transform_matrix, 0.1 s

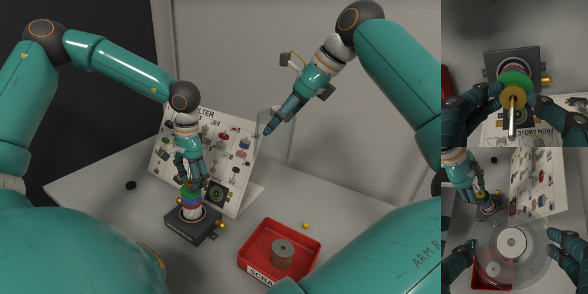R 518 -122 337, 3 50 -86, 100 -5 1, 82, tips 0 -53 145, 12 47 147, -12 46 147. L 412 65 158, -1 0 -100, 29 96 0, 27, tips 0 23 146, 12 -21 147, -12 -22 146. Base. Camera 0 -261 563, 76 43 -50, 49 -87 0
right matrix: 0.041 0.999 0.032 0.518 0.864 -0.051 0.501 -0.122 0.502 0.007 -0.865 0.337; gripper: 0.082; thumb: 0.000 -0.053 0.145; index: 0.012 0.047 0.147; middle: -0.012 0.046 0.147
left matrix: -0.956 0.292 -0.009 0.412 0.292 0.956 0.002 0.065 0.009 -0.001 -1.000 0.158; gripper: 0.027; thumb: 0.000 0.023 0.146; index: 0.012 -0.021 0.147; middle: -0.012 -0.022 0.146
base: 0.000 0.000 0.000

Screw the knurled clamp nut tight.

right gripper: 0.067; thumb: 0.000 -0.033 0.145; index: 0.012 0.032 0.146; middle: -0.012 0.031 0.146
left matrix: -0.749 0.663 -0.007 0.414 0.663 0.749 0.006 0.065 0.009 -0.001 -1.000 0.158; gripper: 0.009; thumb: 0.000 0.002 0.138; index: 0.012 -0.008 0.143; middle: -0.012 -0.008 0.142
